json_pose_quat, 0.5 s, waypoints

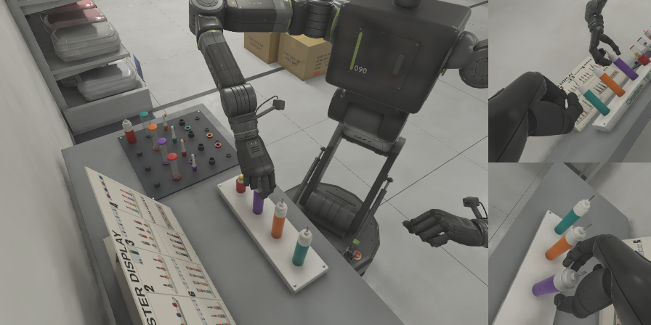R 474 -104 134, 0 -1 -100, 48 88 0, 42, tips 15 18 124, 24 75 125, 6 76 126, -10 40 66, -21 39 60. L 387 250 117, 55 -57 -61, -25 58 -77, 0, tips 35 -65 102, 21 -42 64, 6 -40 64, -10 -38 59, -22 -37 55. Base. Camera 916 159 741, -57 -40 -72, -59 80 2
{"right": {"position": [0.474, -0.104, 0.134], "rotation": [0.001, 0.249, 0.968, -0.002], "gripper": 0.042, "thumb": [0.015, 0.018, 0.124], "index": [0.024, 0.075, 0.125], "middle": [0.006, 0.076, 0.126], "ring": [-0.010, 0.040, 0.066], "little": [-0.021, 0.039, 0.060]}, "left": {"position": [0.387, 0.250, 0.117], "rotation": [0.212, -0.238, 0.864, -0.389], "gripper": 0.000, "thumb": [0.035, -0.065, 0.102], "index": [0.021, -0.042, 0.064], "middle": [0.006, -0.040, 0.064], "ring": [-0.010, -0.038, 0.059], "little": [-0.022, -0.037, 0.055]}, "base": [0.000, 0.000, 0.000]}

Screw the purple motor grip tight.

{"right": {"position": [0.473, -0.104, 0.133], "rotation": [0.000, -0.120, 0.993, 0.001]}, "left": {"position": [0.388, 0.249, 0.117], "rotation": [0.212, -0.238, 0.865, -0.388], "thumb": [0.035, -0.065, 0.101]}}
